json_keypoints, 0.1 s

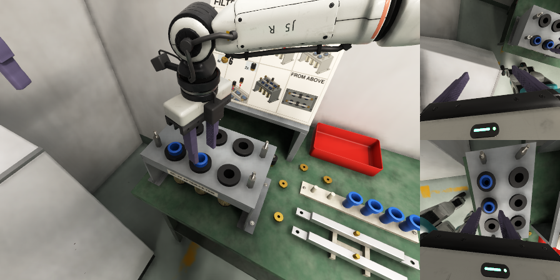R 425 37 232, 0 0 -100, 77 -64 0, 50. L 399 389 428, 0 0 -100, 0 -100 0, 128. Base. Head 3 49. Camera 148 4 593, 65 4 -76, 5 -100 0
{"right": {"points": [425.3, 37.4, 352.5, 398.3, 59.1, 232.4, 452.0, 14.8, 232.5]}, "left": {"points": [399.3, 389.1, 547.5, 399.2, 315.0, 427.6, 399.3, 463.0, 427.5]}, "base": [0.0, 0.0, 0.000], "head": [0.054, 0.860]}

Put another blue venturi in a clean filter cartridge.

{"right": {"points": [424.6, -2.3, 377.1, 392.7, 18.3, 257.1, 451.2, -29.7, 257.2]}, "left": {"points": [399.2, 389.0, 547.6, 399.2, 314.8, 427.6, 399.2, 462.8, 427.5]}, "base": [-0.1, 0.1, 0.000], "head": [0.057, 0.861]}
